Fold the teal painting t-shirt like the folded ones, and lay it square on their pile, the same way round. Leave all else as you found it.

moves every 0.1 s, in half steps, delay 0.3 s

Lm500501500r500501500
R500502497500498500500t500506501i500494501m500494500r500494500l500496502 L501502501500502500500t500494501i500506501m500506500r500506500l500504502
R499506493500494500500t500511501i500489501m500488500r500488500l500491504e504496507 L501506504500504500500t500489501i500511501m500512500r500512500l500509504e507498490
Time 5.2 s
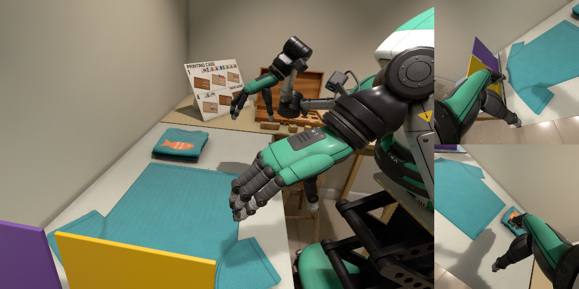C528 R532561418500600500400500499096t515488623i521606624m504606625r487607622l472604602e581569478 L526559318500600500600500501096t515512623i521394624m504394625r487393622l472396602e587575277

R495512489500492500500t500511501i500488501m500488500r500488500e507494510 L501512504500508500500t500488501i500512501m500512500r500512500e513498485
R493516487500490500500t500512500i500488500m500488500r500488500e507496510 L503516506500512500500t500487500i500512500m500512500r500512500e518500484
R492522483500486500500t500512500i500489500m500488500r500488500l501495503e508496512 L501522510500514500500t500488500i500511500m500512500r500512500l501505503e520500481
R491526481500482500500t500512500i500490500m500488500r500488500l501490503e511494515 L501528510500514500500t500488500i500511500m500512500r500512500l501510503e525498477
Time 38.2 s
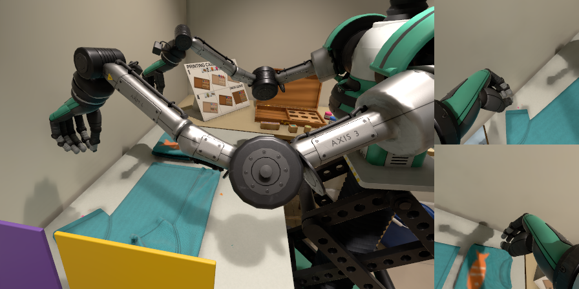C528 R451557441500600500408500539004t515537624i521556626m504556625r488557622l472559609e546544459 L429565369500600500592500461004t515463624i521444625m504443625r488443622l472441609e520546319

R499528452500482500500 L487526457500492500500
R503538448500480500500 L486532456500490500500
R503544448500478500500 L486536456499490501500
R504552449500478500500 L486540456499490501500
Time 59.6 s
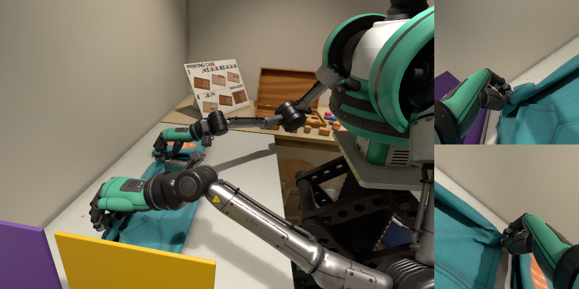C528 R460599412454589502411454503000t518543623i522558627m504553625r487548621l472550609e576575457 L453590337455589508588545484000t511454622i523447625m503442626r487450622l473449609e570571289

R509508497501502510500 L519530496501500510500
R506506497501502507500 L514526498501500507500
R504504499501500504500 L507514499501500504500
hold
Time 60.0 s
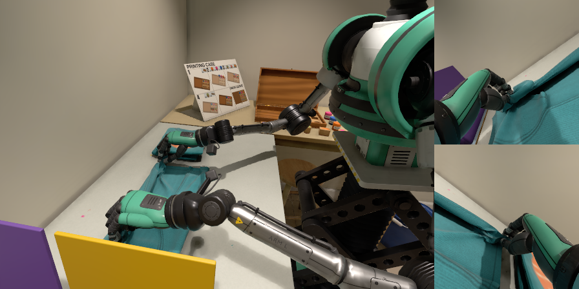C528 R462601412446584503416446506000t518543623i522558627m504553625r487548621l472550609e580577456 L458596336447584509583554485000t511454622i523447625m503442626r487450622l473449609e581575292

hold
hold
hold
hold
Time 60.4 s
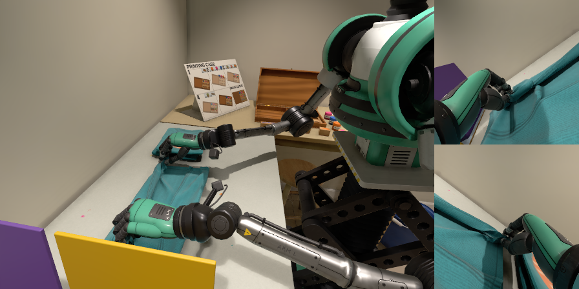C528 R463602412443582504418443506000t518543623i522558627m504553625r487548621l472550609e582578455 L460599336444582510581557485000t511454622i523447625m503442626r487450622l473449609e585576294

R500498500499500499500t499508497i499489496m500499499r500503500l500503500
R499496499t498496500i499498498m500506500r500510501l499510501
R499494499499500496500t497487501i499505498m500511500r500514500l500517501
R499492499500500494500t498486502i499507499m500511501r501510500l500512500
R496488498499502493500t499488501i500508500r500509500l501507499
R492484497498502483500t500495500i500504500m500503500l501503499
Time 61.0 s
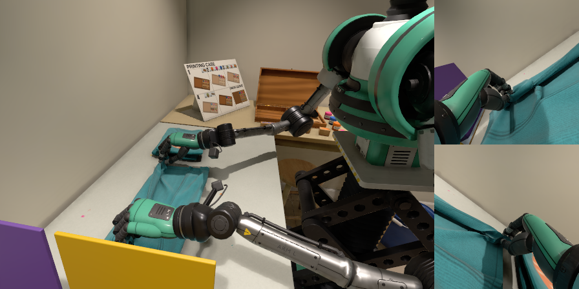C528 R463601412444583504417444506001t517541623i521558626m504556625r487554622l472557610e582578455 L460599336444582510581557485000t511454622i523447625m503442626r487450622l473449609e585576294

R489480494498504474500t500499500i500501500
R488480493497504470500l500501500
R486482494497504467500e444468495
R485482495498504469500e438460501
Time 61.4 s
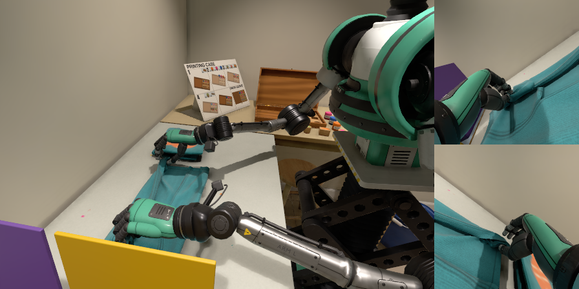C528 R462599411452588504412452508023t515528624i521566625m504565625r487565622l473567609e579577455 L460599336444582510581557485000t511454622i523447625m503442626r487450622l473449609e585576294

R484486498497506470500e445462491
R484490498497506473500
R483490497497506476500 L501500499
R486494497497506476500
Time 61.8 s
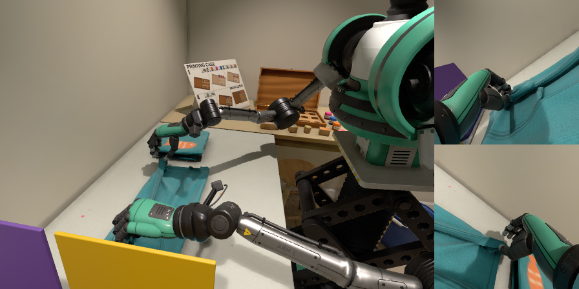C528 R459596410474597503404474512022t515528625i521566625m504566625r487566622l473568609e567570453 L460599336444582510581557485000t511454622i523447625m503442626r487450622l473449609e585576294

R487494498496506479500
R492496500498504489500
hold
R501500501500500500500
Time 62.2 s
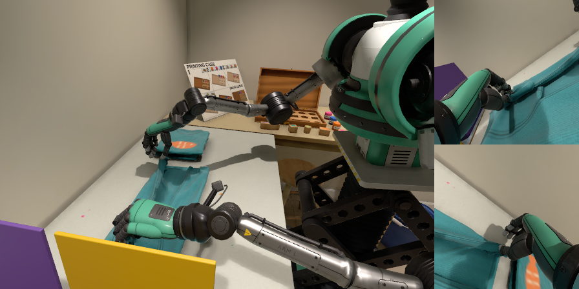C528 R457594409493600501402493517022t515528625i521566625m504566625r487566622l473568609e558564448 L460599336444582510581557486000t511454622i523447625m503442626r487450622l473449609e585576294

hold
hold
R493504498501500499500t500503500i500497500m500498500r500496500l500497500
R484508498500500497500t500506500i500495500m500495500r500494500l500495500
R483510497499498496500i500495500r500494500l500495500
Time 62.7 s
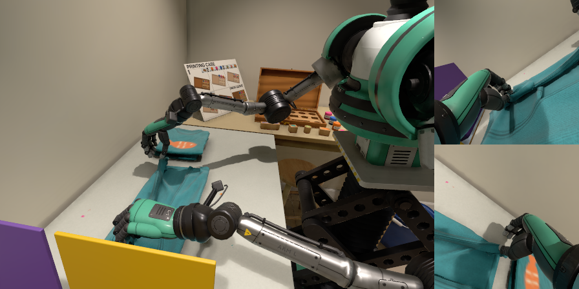C528 R456594409496600500402496518022t515528625i521566625m504566625r487566622l473568609e556562446 L460599336444582510581557485000t511454622i523447625m503442626r487450622l473449609e585576294

R486510497500498497500t500505500i500495500m500495500r500494500l500495500
R490510495500500497500t500504500i500495500m500495500l500495500
R493512496500500497500t500504499i500498500m500499500
R496512498500500497500t501514495i500493497m500497498
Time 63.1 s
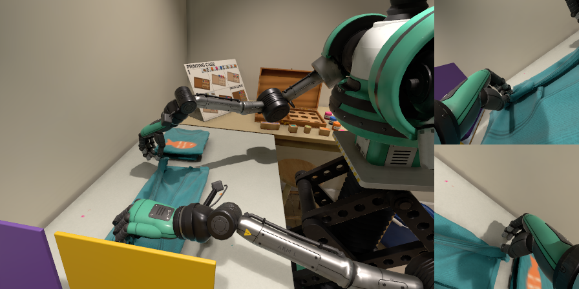C528 R453596409499600500401499517012t515534625i521561625m504561625r487560622l473563609e554560445 L460599336444582510581557485000t511454622i523447625m503442626r487450622l473449609e585576294

R497514500499500496500t500503499i500498499m500499500e491490503
R497514497499500496500t500507498i500495499m500497500e490488507
R500514500t501511496i499493498m500496499e491492505
R504508499t501513495i499492497
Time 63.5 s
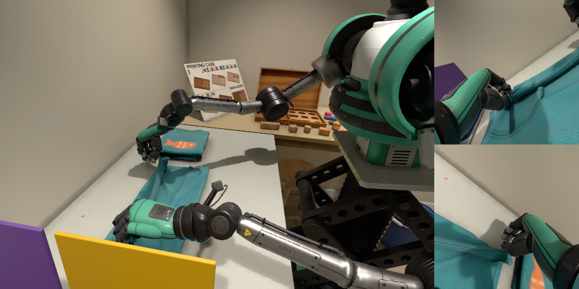C528 R452599408502600500401502517000t516543622i521554624m504557624r487557622l473559609e552558442 L460599336444582510581557485000t511454622i523447625m503442626r487450622l473449609e585576294

R510504499t500493502i500502501m500501501
R517504498
R523502498m500502501
R524500497
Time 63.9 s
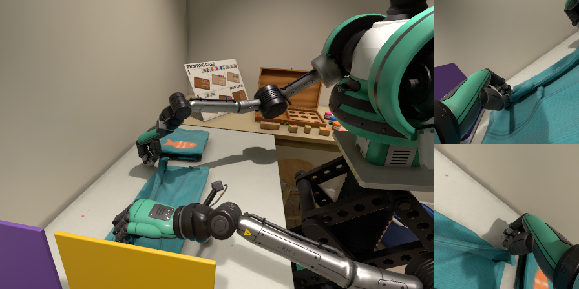C528 R452601408503600500402503517000t515545622i520554625m504554624r487557622l473559609e551557444 L460599336444582510581557485000t511454622i523447625m503442626r487450622l473449609e585576294

R524500497
R524500497
R526502495
R526502495
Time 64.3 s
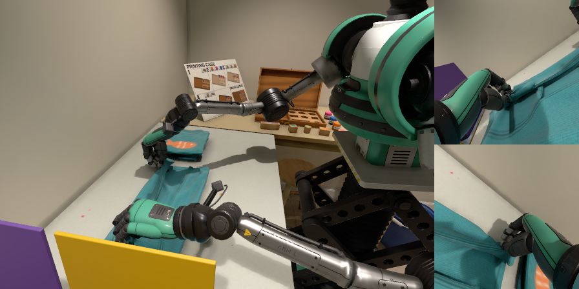C528 R457602407503600500402503517003t515538624i521556626m504556625r487557622l473559609e554560446 L460599336444582510581557485000t511454622i523447625m503442626r487450622l473449609e585576294

R526502495
R523500495
R521500496
R521500496
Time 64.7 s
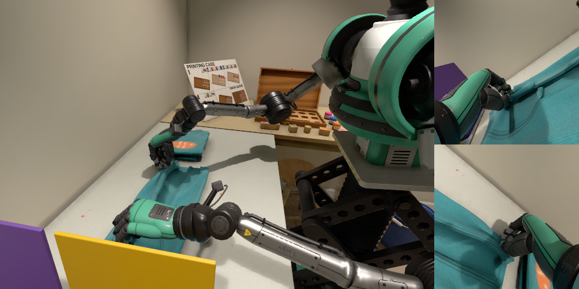C528 R463602406503600500402503517003t515538624i521556626m504556625r487557622l473559609e557563448 L460599336444582510581557485000t511454622i523447625m503442626r487450622l473449609e585576294

R520500498
R519502496
R516500496
hold
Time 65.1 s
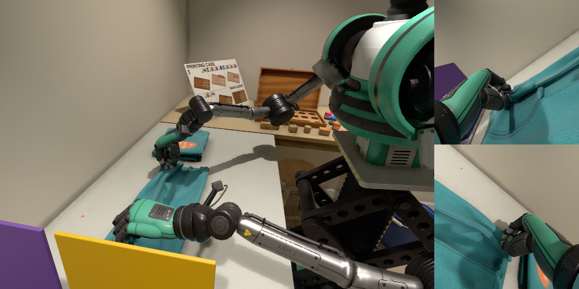C528 R467602405503600500402503517003t515538624i521556626m504556625r487557622l473559609e560566449 L460599336444582510581557485000t511454622i523447625m503442626r487450622l473449609e585576294

hold
hold
hold
R500500500
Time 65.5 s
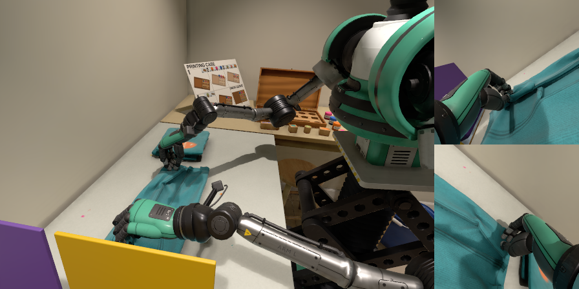C528 R470603405503600500402503517003t515538624i521556626m504556625r487557622l473559609e562567450 L460599336444582510581557485000t511454622i523447625m503442626r487450622l473449609e585576294

R500502500
R499504501500502503500
R497504503
R496504504500500503500
R493502504500500503500
R490502504
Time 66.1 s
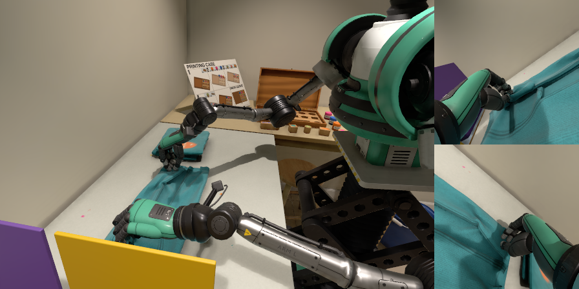C528 R469603405502600499402502518003t515538624i521556626m504556625r487557622l473559609e562567450 L460599336444582510581557485000t511454622i523447625m503442626r487450622l473449609e585576294

R489500505
R487500507
R486500505
R486498505
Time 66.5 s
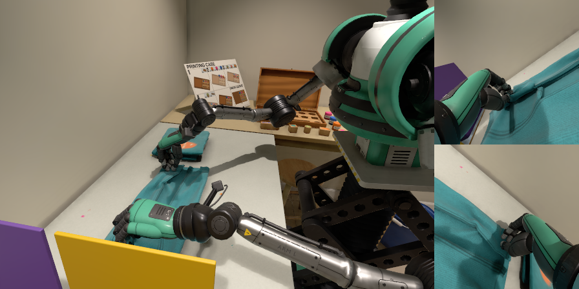C528 R468604406501600499402501518003t515538624i521556626m504556625r487557622l473559609e562567450 L460599336444582510581557485000t511454622i523447625m503442626r487450622l473449609e585576294

R486498505
R486498505
R487500504
R487500504
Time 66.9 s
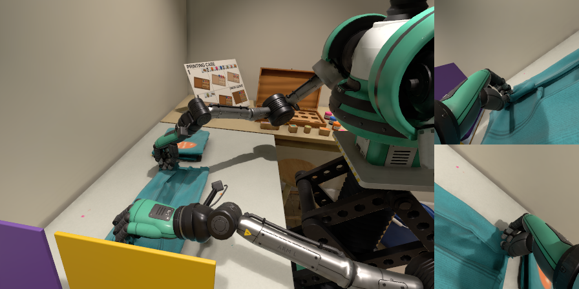C528 R465604407501600499402501518003t515538624i521556626m504556625r487557622l473559609e560566449 L460599336444582510581557485000t511454622i523447625m503442626r487450622l473449609e585576294

hold
hold
hold
hold
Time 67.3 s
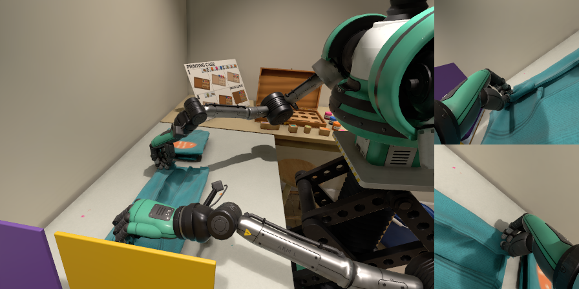C528 R462604408501600499402501518003t515538624i521556626m504556625r487557622l473559609e558564448 L460599336444582510581557485000t511454622i523447625m503442626r487450622l473449609e585576294

R500496500 L501498501t507476487i496515493m501511495r500499500l500498500
R500490500501500501500 L503498500t505491496i497504497m501504497r500493500l499494500
R499486499 L503498500t505510502i499493500m501496499r500490500l499487501
R499484499 L503496500500500497500t505517503i500489500m501494499r500486500l499487500
R500484500 L503496500500500494500t505519503i500489500m500494499l501491500
R501482501e494492508 L500494500499500493500i500493500m500496500l501495499
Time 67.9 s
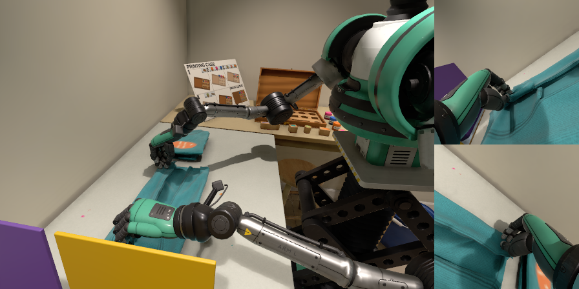C528 R462603408500600500402500518003t515538624i521556626m504556625r487557622l473559609e558564449 L460599336444582510581557485000t510454621i521446625m503441626r487448622l472447609e585576294

R503480500500496500500 L494488503499500490500t500504500i500498500m500499500
R507474499500492500500 L489480502498500486500t500499500i500501500e461482473
R511472498500488500500 L487478504495500477500
R513472496500484500500 L484476504495500472500t500499500
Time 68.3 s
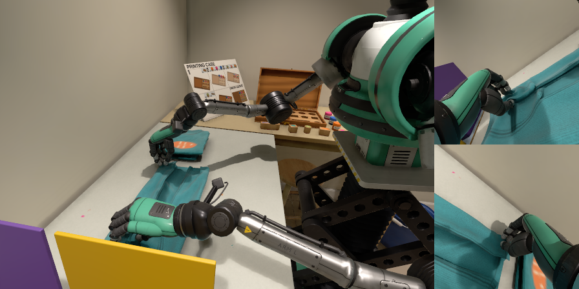C528 R461600408500600500402500518003t515538624i521556626m504556625r487557622l473559609e557563449 L461599336447584510583554485024t515473624i521434625m504434625r487435622l472433609e584575292

R516478496500484500500 L481476506495500472500
R519482496500484500500 L480480508495500472500
R521486496500482500500 L477484508495500474500
R523488498500482500500 L474486508497500476500
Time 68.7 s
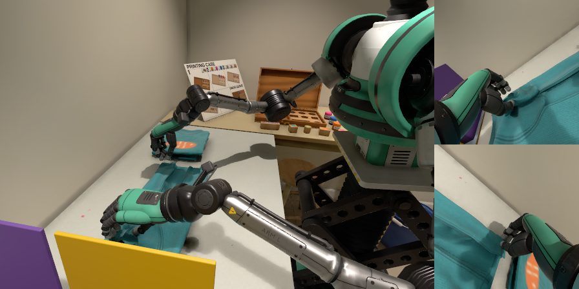C528 R464594407500600500400500509003t515538624i521556626m504556625r487557622l473559609e558563452 L458595337460592507590540484022t515472624i521435625m504435625r487434622l472432609e573571287

R524490497500484500500 L473488512497500476500
R526492495499484499500 L471490513495500477500
R526494495500484497500 L471492510495500480500
R521496496501484499500 L474492510498500483500
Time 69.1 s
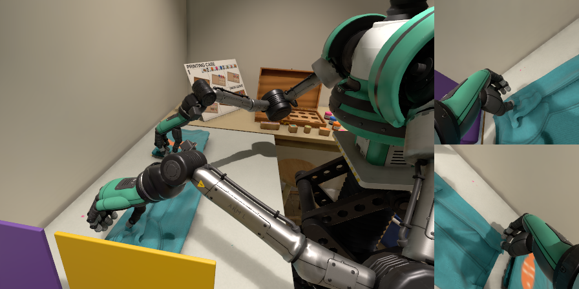C528 R468591407499600500400499496003t515538624i521556626m504556625r487557622l473559609e560563456 L454592338479598504596521483022t515472624i521435625m504435625r487434622l472432609e559567288

R513498496500490500500 L484494507499500490500
hold
hold
hold
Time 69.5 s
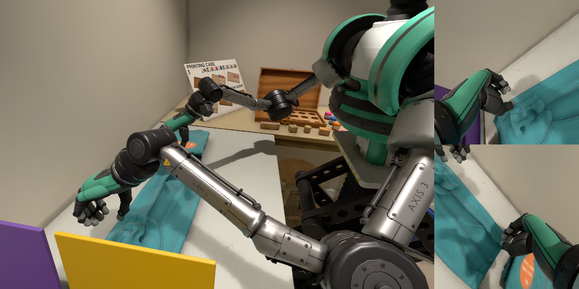C528 R473589406500600501401500484003t515538624i521556626m504556625r487557622l473559609e562564459 L449590341495600501598505483022t515472624i521435625m504435625r487434622l472432609e546564295

L497508506499500499500t500497500i500501500m500502500r500504500l500502500
L493518512500502497500t500495500i500503500m500505500r500506500l500505500
L492520515500502497500r500506500
L495518513499500496500t500496500i500503500m500505500r500506500l500505500
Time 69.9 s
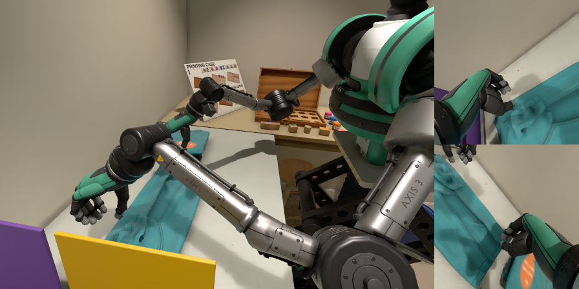C528 R474589405500600500401500483003t515538624i521556626m504556625r487557622l473559609e563564460 L448590341496600501598504483022t515472624i521435625m504435625r487434622l472432609e545564295

L498520507499500496500t500496500i500504500m500505500l500504500
L500520506499500496500t499496500l500504500
L501520504i500504500
L503518503500500497500t500499500i500499500
